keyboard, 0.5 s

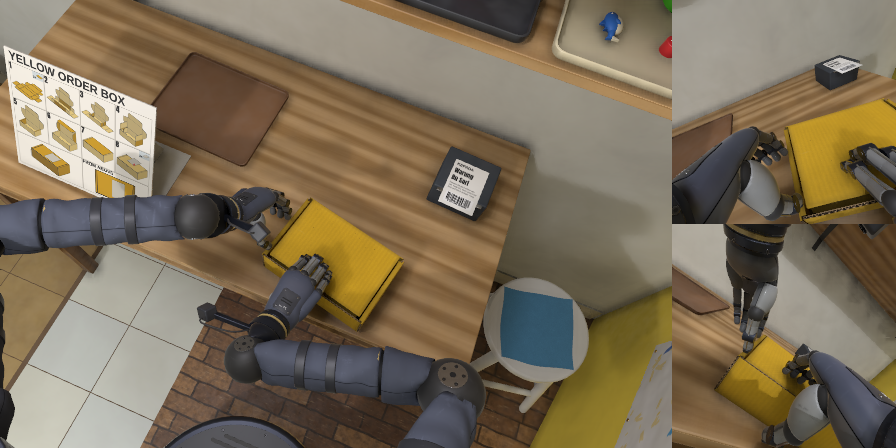R 0 950 292, 21 89 40, 47 -45 76, 79, tips 15 1 125, 21 94 125, 4 97 125, -13 93 122, -28 93 107. L -48 922 391, 30 94 -15, -42 -1 -91, 56, tips 16 -12 124, 21 -83 126, 4 -82 125, -13 -82 122, -27 -85 109. Base. Camera 1812, 7 91 40, 100 -8 0

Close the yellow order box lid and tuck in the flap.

R> d16 r41 s14 i2 q3 l1 x13 thumb 0 5 0 index 0 -7 1 middle 0 -5 1 ring 0 -4 0 little 0 -7 2 L> r2 w1 x2 thumb -1 -6 1 index 0 4 0 middle 0 3 0 ring 0 3 0 little 0 3 0
